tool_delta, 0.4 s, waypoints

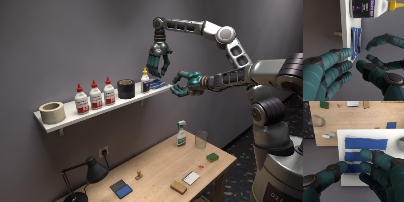R 58 444 1457, 1 100 0, -75 0 -66, 32, tips 0 -31 231, 37 29 234, 0 29 235, -37 29 235. L 167 477 1297, -61 31 73, -19 -95 24, 8, tips 0 21 232, 37 -15 235, 0 -15 235, -37 -15 235. Camera 2103, 0 42 91, 100 1 0

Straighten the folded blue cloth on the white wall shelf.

R507482496500500489501t500499500i500500500m500500500r500500500 L500500501500500500499t500499500i500499500m500500500
